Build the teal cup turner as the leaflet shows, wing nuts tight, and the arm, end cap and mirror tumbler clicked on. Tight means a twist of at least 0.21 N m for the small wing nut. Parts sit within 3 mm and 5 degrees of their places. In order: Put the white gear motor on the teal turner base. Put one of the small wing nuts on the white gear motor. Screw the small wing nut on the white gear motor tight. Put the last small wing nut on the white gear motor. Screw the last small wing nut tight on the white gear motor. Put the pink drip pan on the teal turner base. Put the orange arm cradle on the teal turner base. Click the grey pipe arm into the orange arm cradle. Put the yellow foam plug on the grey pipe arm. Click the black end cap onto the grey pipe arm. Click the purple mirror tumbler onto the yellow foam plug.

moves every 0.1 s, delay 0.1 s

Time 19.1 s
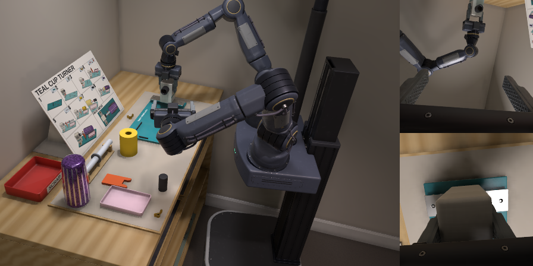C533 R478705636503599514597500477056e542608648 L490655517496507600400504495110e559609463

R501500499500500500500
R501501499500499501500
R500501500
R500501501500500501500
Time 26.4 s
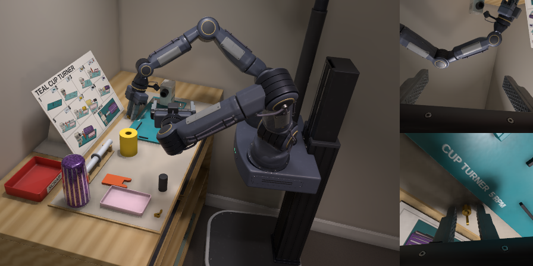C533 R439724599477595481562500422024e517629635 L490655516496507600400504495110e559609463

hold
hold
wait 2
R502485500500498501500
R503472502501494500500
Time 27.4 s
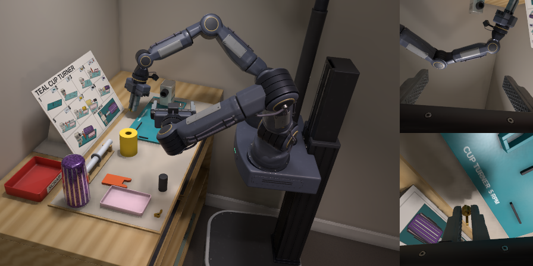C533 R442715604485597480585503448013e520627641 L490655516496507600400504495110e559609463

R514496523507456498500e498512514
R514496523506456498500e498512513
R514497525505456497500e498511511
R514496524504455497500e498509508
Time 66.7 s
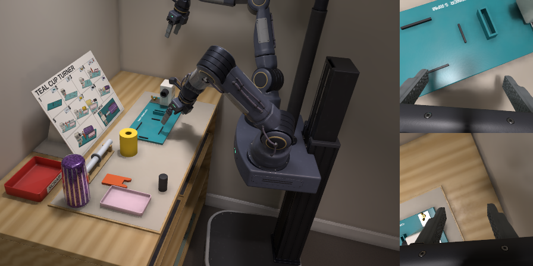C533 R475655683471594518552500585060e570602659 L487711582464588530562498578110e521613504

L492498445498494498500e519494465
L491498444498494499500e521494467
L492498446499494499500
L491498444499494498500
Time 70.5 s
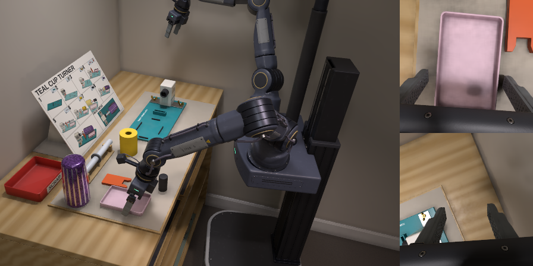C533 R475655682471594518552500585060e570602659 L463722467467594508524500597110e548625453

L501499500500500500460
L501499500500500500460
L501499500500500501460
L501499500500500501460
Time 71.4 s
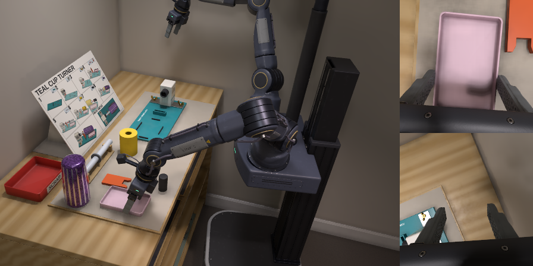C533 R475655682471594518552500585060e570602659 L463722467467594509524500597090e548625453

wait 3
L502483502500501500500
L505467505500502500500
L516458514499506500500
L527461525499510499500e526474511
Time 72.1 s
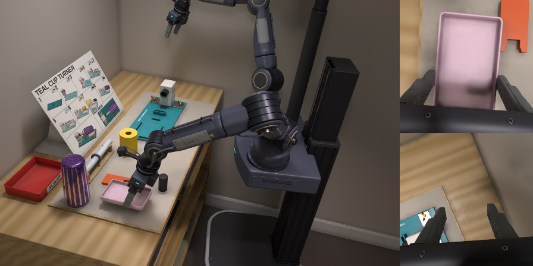C533 R475655682471594518552500585060e570602659 L465711470467594509528500596090e553618455

L532465531499514498500
L532469536498517497500
L525478544498521497500
L517486552498525497500
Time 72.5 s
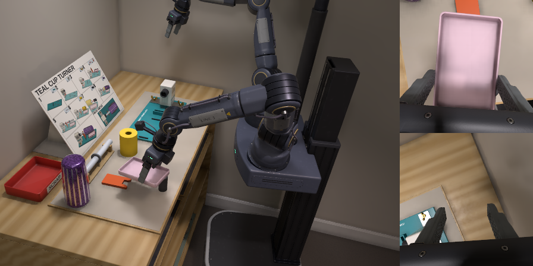C533 R475655683471594518552500585060e570602659 L477699484473595513550502587090e562609461

L508496557497528496500
L503503558497529496500e470515496
L499507556499528497500
L498506555502527497500
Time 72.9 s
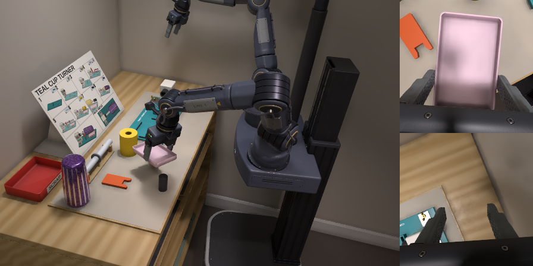C533 R475655683471594518552500585060e570602659 L479699508485597519580501560090e551613461

L496506557504526496500
L494508559506526495500
L493509558508525495500e449537508
L492508557509525495500
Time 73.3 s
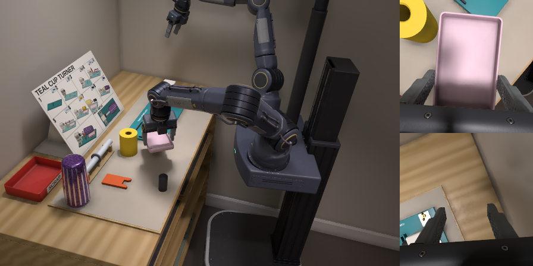C533 R475655683471594518552500585060e570602659 L477703532501596529596491526090e532625464

L493507556510525495500
L493505556509524496500
L492505555508523497500
L488507553507521500500e462532540
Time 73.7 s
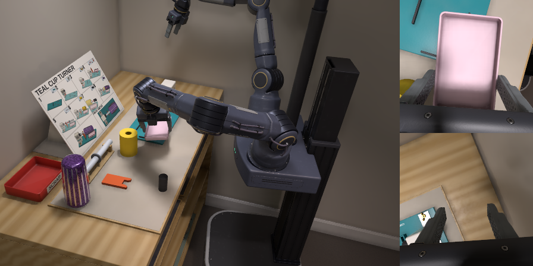C533 R475655683471594518552500585060e570602659 L474705556520591537598484489090e513640475

L477511544502513508500e472521539
L469513535497506516500e482508535
L475516521496501514500
L486520509498499508500
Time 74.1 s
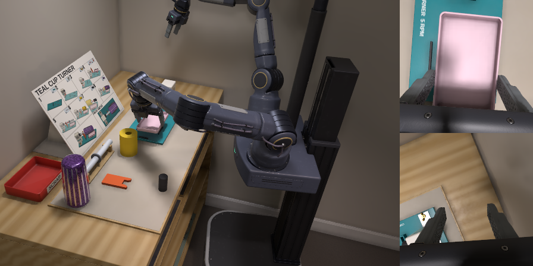C533 R475655683471594518552500585060e570602659 L465710570513593534597496476090e505645487

L495515501500499504500
hold
hold
hold
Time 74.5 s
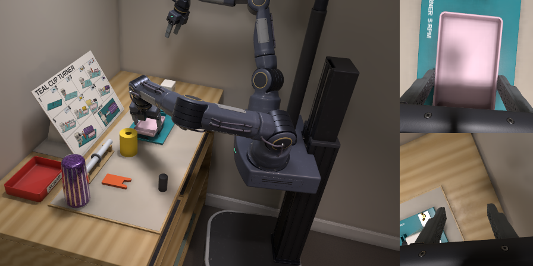C533 R475655683471594518552500585060e570602659 L462715572508594533597500476090e504647490

hold
hold
L500499498
hold
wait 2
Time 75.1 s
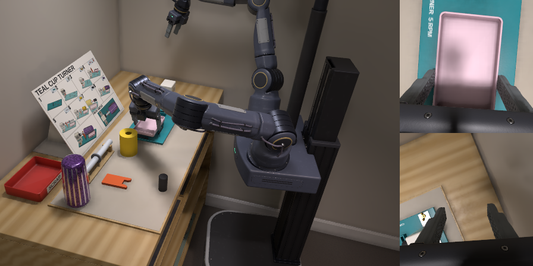C533 R475655683471594518552500585060e570602659 L462715571508594533597500477090e504647490

L502500498496500500500
L502502497493499501500
L502503498494499501500
L502503500
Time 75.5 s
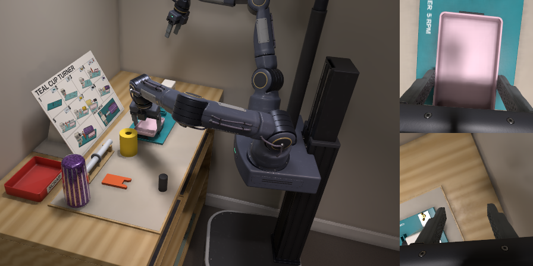C533 R475655683471594518552500585060e570602659 L462716571507596528597500477090e504645492

L502502503
L503500505
L502499504
L501500501502500500500
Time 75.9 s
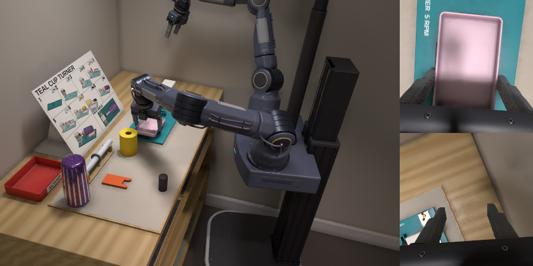C533 R475655683471594518552500585060e570602659 L463717573507596527597499478090e503645494

L501503499505500499500
L501506498507500499500
L500505498505500499500
L500502498
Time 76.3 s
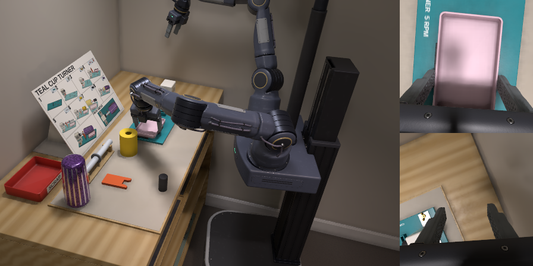C533 R475655683471594518552500585060e570602659 L463719572508594534597500477090e503648490

hold
L501501499
hold
hold
L501499499
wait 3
L501499500500500500514
hold
hold
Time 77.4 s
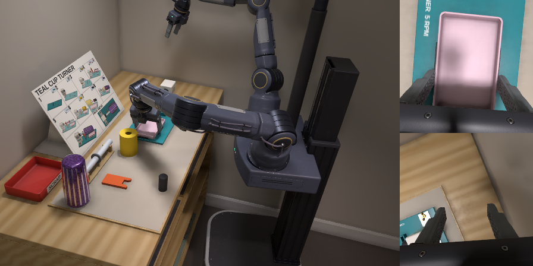C533 R475655683471594518552500585060e570602659 L463719572508594533597499477090e503648490

hold
hold
hold
L501495498
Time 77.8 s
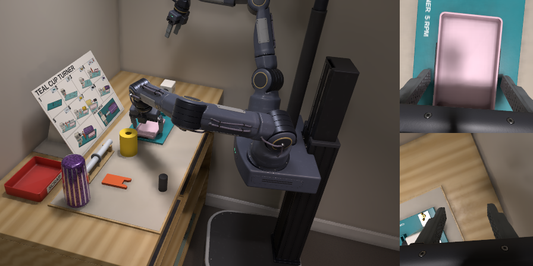C533 R475655683471594518552500585060e570602659 L463719572508594533597499477104e503648491

L501482495500499500500
L501469489499495500500
L499459480499489500500
L497459471498484500472
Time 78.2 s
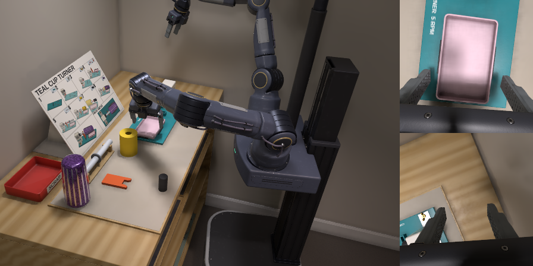C533 R475655683471594518552500585060e570602659 L462710569507594533598499482104e505644489

L495461462498480500500
L494469456497476501500e524475478
L492482451496472500500
L491491447496469500500
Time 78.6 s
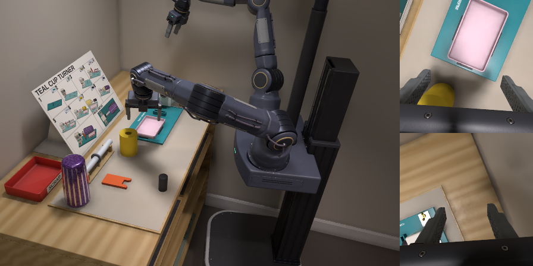C533 R475655683471594518552500585060e570602659 L460696553496595530599500513098e515632481

L491496444498468501500
L492498443499469502500
L492500444500469502500
L492500445502468503500e525488485
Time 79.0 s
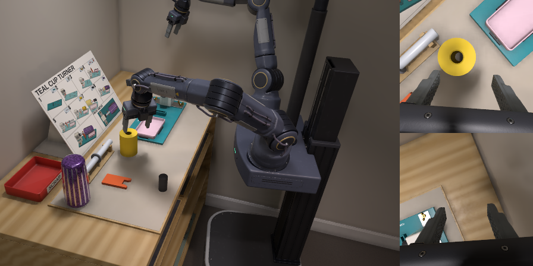C533 R475655683471594518552500585060e570602659 L455695531483596522583502556076e526623472

L494500446503469504500e525490485
L494503445504469505500
L493510448504471505500
L494519453504474504500
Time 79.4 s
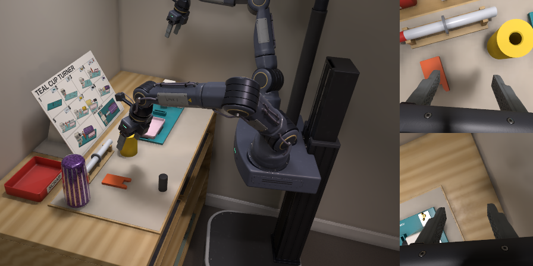C533 R475655682471594518552500585060e570602659 L452697506467593515546502589076e539617466

L495529458503476504500
L496534467503481504500
L497530482502490502500
L499523493500496501500
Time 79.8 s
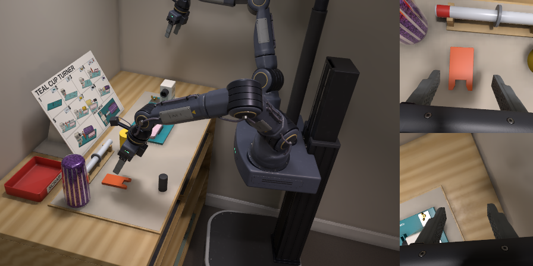C533 R475655682471594518552500585060e570602659 L449708493460591510522499598076e539618464

L500511499
hold
L501499500500500500500
hold
L499503500
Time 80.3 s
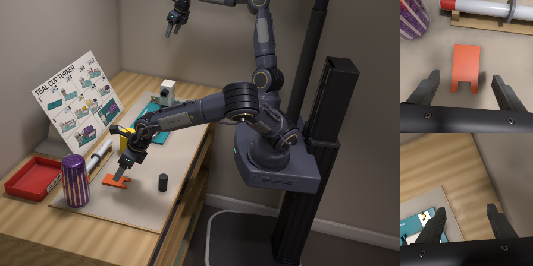C533 R475655682471594518552500585060e570602659 L449713492459591509520500598076e537620464

L496515499e491511497
L495525499500499501500e486516497
L496527500
L498519502
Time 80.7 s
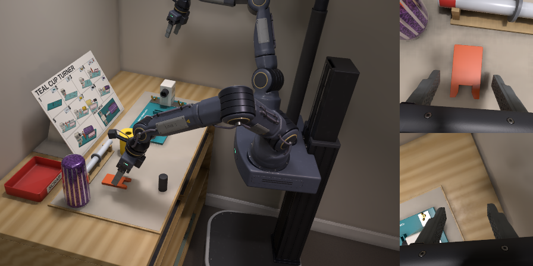C533 R475655682471594518552500585060e570602659 L447720492459591508519500598076e533625463

L500509501
hold
hold
L501499499500500500460
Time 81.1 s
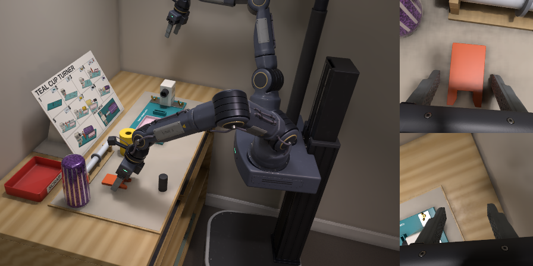C533 R475655682471594518552500585060e570602659 L447724492458591508519500598076e531626463

L501499499500500500460
L501499500500500500460
L501499500500500500460
L501499500500500500460
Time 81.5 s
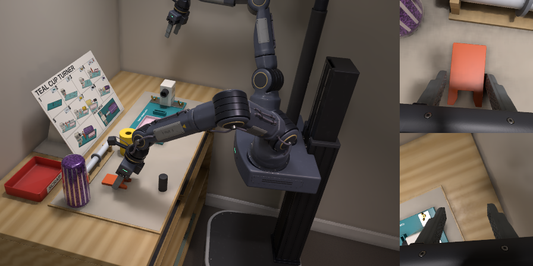C533 R475655682471594518552500585060e570602659 L447724492459591508519500598049e531626463

L501500500500500500490
L501500500500500500490
L501499500500500500490
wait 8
L501500501
hold
hold
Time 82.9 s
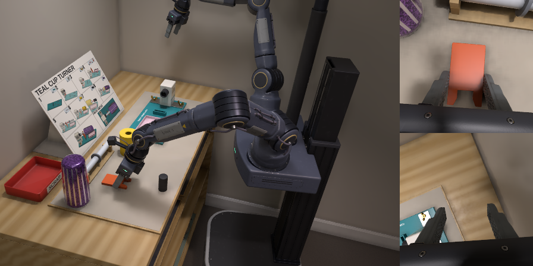C533 R475655682471594518552500585060e570602659 L447724492459591508519500598049e531626463

hold
L503484501
L507469503502499499500
L519463511505496496500
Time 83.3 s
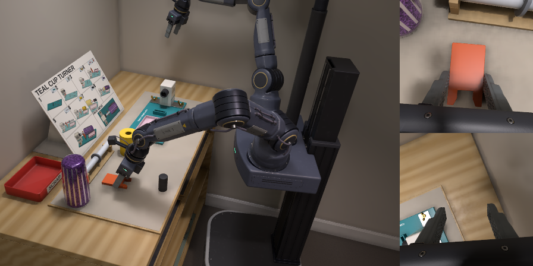C533 R475655682471594518552500585060e570602659 L447720492459591508519500598049e534623464

L533466519509492493500
L541471528512489490500
L540476534514488489500
L534482541516486487500e512491502
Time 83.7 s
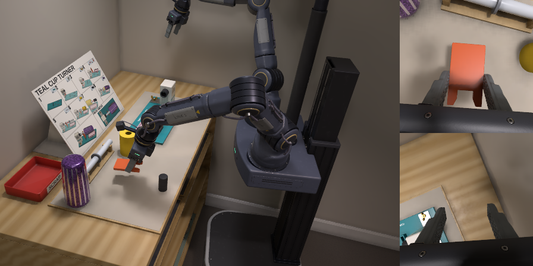C533 R475655682471594518552500585060e570602659 L458708499465593514508488599049e542615465

L528486547518484486500
L521492554520483485500
L516495559520483485500
L512498558519483484500
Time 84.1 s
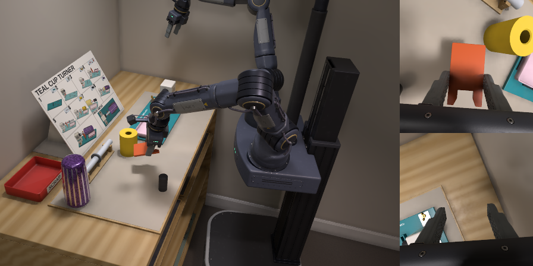C533 R475655682471594518552500585060e570602659 L470702518478593531482465592049e545612467

L511497558518483483500
L512497559518484482500e476513505
L513497559517485481500e474515506
L513497557516486479500e473517509
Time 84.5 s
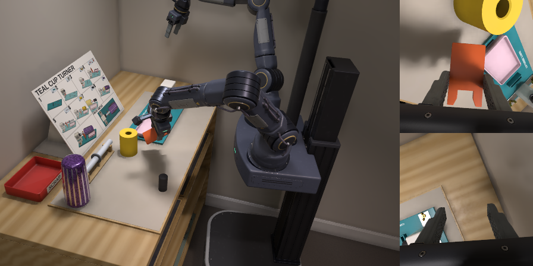C533 R475655683471594518552500585060e570602659 L475701543491586550451452573049e536616470

L512497556515487477500e471519512
L513497557514488476500e470521513
L513497557514488476500
L508497557513489476500
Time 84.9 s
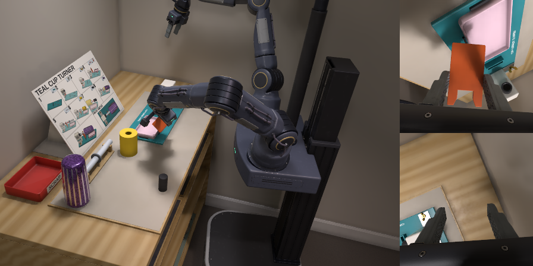C533 R475655683471594518552500585060e570602659 L481700569508572569422462549049e522625476

L500497557513489476500
L491497554512490478500
L483497550511491480500
L477497545510492483500
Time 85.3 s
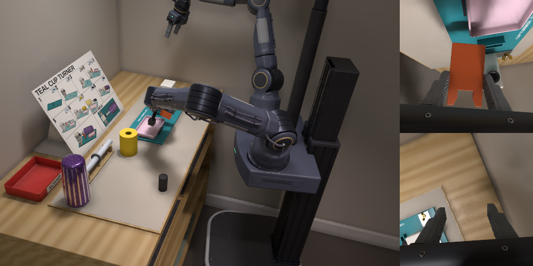C533 R475655683471594518552500585060e570602659 L481699590518557580407483533049e511634484

L475499541509493485500e476536528
L482508526506495491500
L491515512
L498512502501499500500
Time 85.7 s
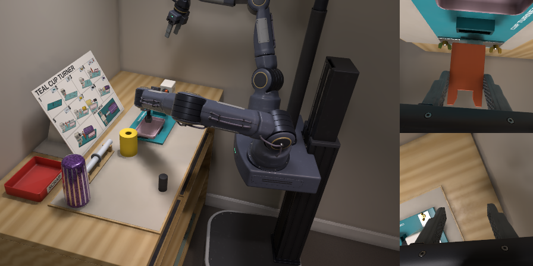C533 R475655683471594518552500585060e570602659 L472700607521543588403500524049e502647495

hold
hold
hold
L501499499500500500500
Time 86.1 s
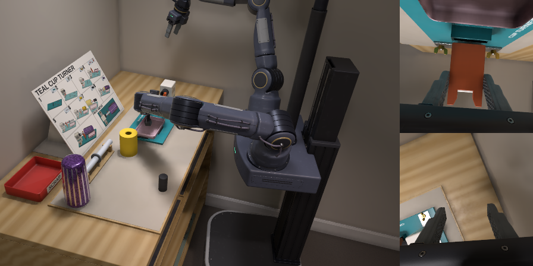C533 R475655683471594518552500585060e570602659 L471703608521542588403500523049e501650496

L501500499
L500502499
L500504498
L500505498501500500500
L500505499
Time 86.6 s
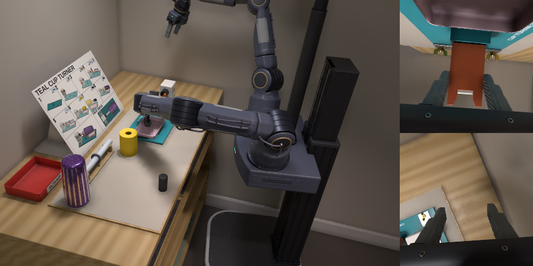C533 R475655683471594518552500585060e570602659 L471705608521542588403500523049e501651496

L500505499
L500505499
L500505499
L501505499
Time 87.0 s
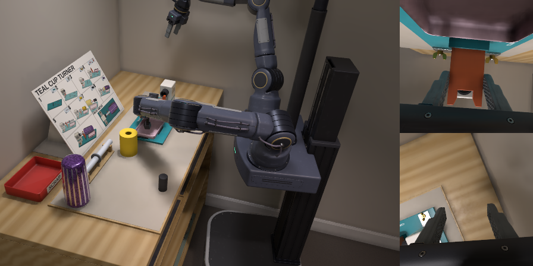C533 R475655683471594518552500585060e570602659 L471707608521541589403501523049e500653496

L501505498
L501505498
L501505498
hold
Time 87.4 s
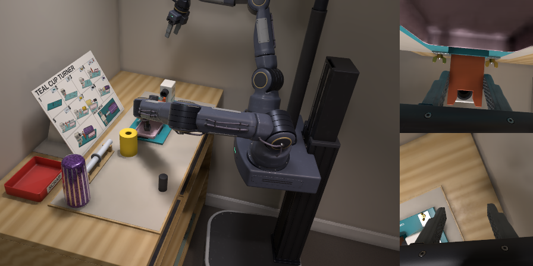C533 R475655683471594518552500585060e570602659 L471709608521541589403500523049e500655496

hold
L501499499500500500500
hold
hold
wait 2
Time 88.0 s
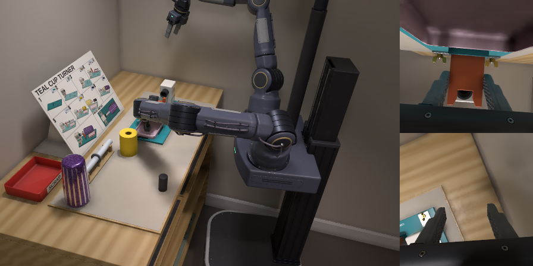C533 R475655683471594518552500585060e570602659 L471709608521541589403500523049e500655496

L501499499500500500517
hold
hold
hold
hold
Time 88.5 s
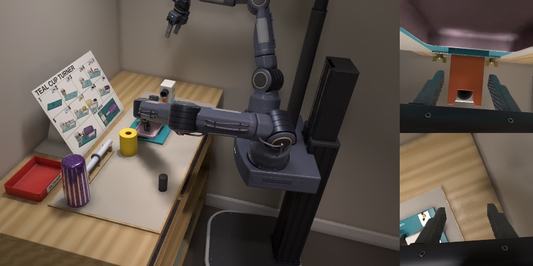C533 R475655683471594518552500585060e570602659 L471709608521541589403500523066e500655496

hold
L501493500499500500500
L500480500
L498467496498500501500
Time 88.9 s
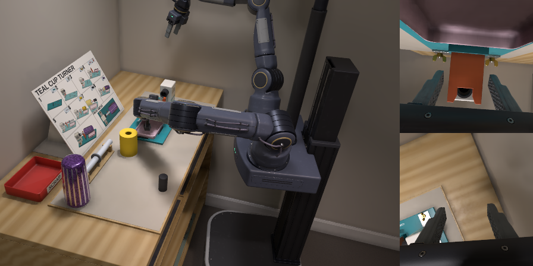C533 R475655683471594518552500585060e570602659 L471707608521541589403500523066e500654496

L494460486495499503500
L488463473491498505500
L482474461487497507500
L477486453484497509480
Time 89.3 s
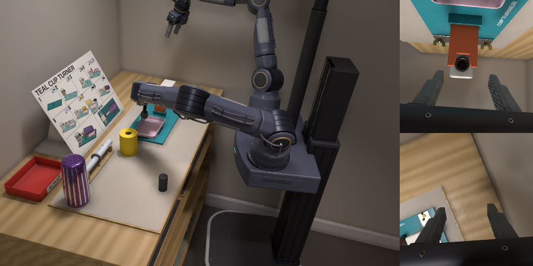C533 R475655683471594518552500585060e570602659 L466692598516553584402496520066e507636494

L475494448482496510500e517471495
L476499447482496509500e515477496
L475502446481496509500e513481498
L475502446481497510500
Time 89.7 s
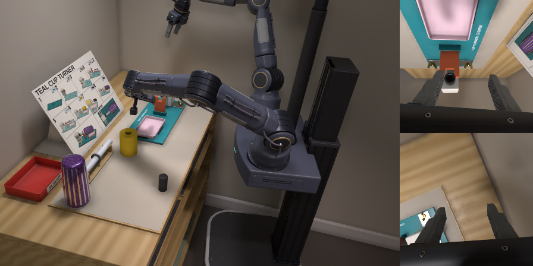C533 R475655683471594518552500585060e570601659 L454691577502573568402488517054e514625492

L475503448482497510500
L474503447483497509500
L474503447483497509500
L475501446483497509500
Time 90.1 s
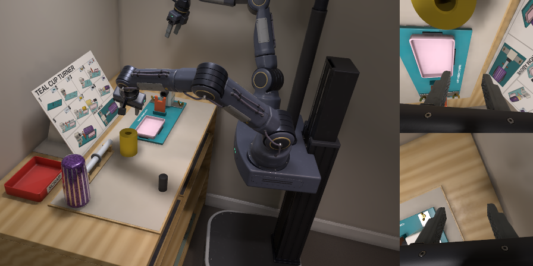C533 R475655683471594518552500585060e570601659 L445692558491586550404480517046e517621492

L476501445483497509500
L477503447484497509500
L476508449484497509500
L477514450484497508500e495506501
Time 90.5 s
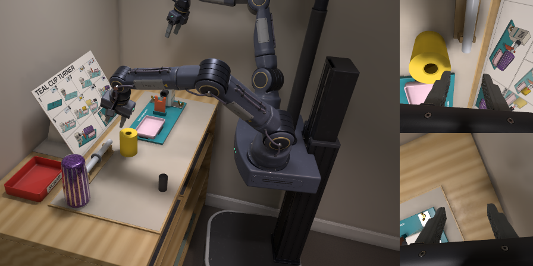C533 R475655683471594518552500585060e570601659 L433694533476593526406470519046e519618493

L478521453485497507500
L482525462488498506500
L488524479493499504500
L494519492
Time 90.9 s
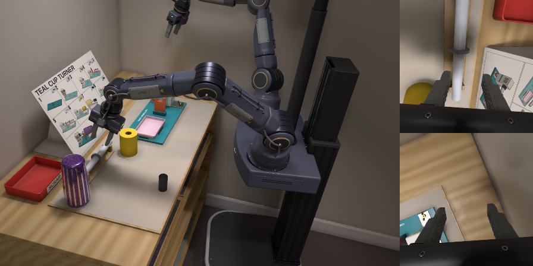C533 R475655683471594518552500585060e570602659 L424704518467594509408466522046e515622493

hold
L501502499
hold
hold
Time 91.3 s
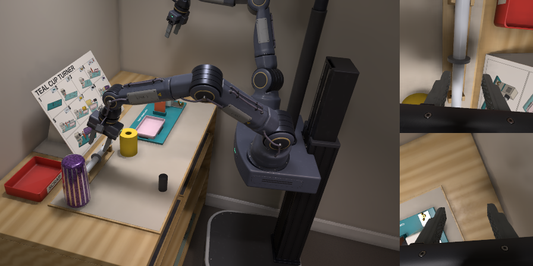C533 R475655683471594518552500585060e570602659 L424706518467594509409466522046e515624494

L501509500500499501500
L501518500
L500525500499500500500
L498524499
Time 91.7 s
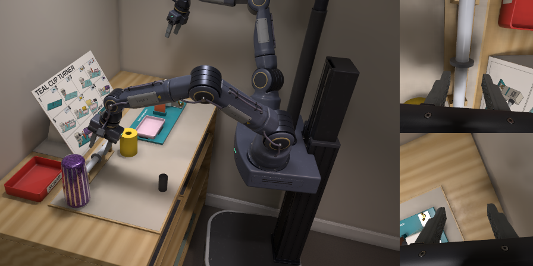C533 R475655683471594518552500585060e570602659 L424711518466594508409465521046e514625494

L498521500
L499515500
L500508500
hold
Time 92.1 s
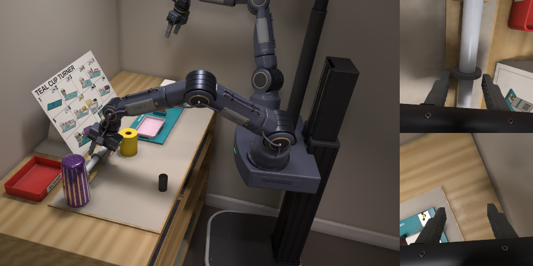C533 R475655683471594518552500585060e570602659 L423720518466594508409466522046e510629495

hold
L502499500500500500460
L501499500500500500460
L501499500500500500460
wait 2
